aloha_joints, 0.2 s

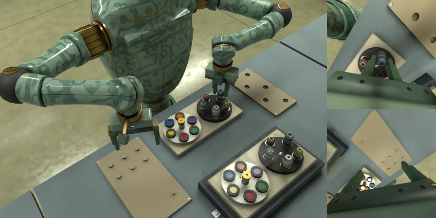R joints 130 62 -114 116 -109 106 -133, 431 -299 1042, 0 0 -100, -49 -87 0, 108. L joints 87 36 -87 130 117 -115 -112, 353 114 925, 1 1 -100, 89 45 1, 33. Torso joints 301. Camera 936 -494 1764, -58 34 -74, 58 81 -8
[1.513, 0.625, -1.524, 2.263, 2.046, -1.999, -1.954, 0.30, 2.260, 1.079, -1.986, 2.026, -1.906, 1.847, -2.320, 0.98, 0.301]

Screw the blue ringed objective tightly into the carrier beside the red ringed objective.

[1.512, 0.625, -1.523, 2.260, 2.045, -1.999, -1.956, 0.23, 2.260, 1.079, -1.986, 2.026, -1.906, 1.847, -2.320, 0.98, 0.301]
